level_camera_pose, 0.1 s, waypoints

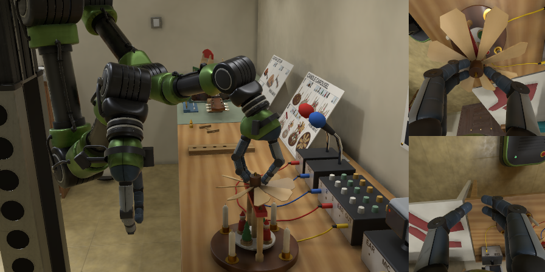R -135 364 642, 0 100 0, -7 0 100, 16, tips 0 -17 146, 12 16 146, -12 16 147. L 109 383 862, -8 99 -13, 91 2 -42, 24, tips 0 21 145, 12 -20 146, -12 -20 146. Base. Camera 576, -1 31 95, 100 2 0
R466591410500600500493500600016t500500500i500500500m500500500 L527596466492599487591502458024t500500500i500500500m500500500 B500500500

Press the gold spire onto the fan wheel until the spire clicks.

R466591411500600500493500600017i500501501m500501500 L527595466492599487591502458028t500502500i500498500m500498500 B500499500
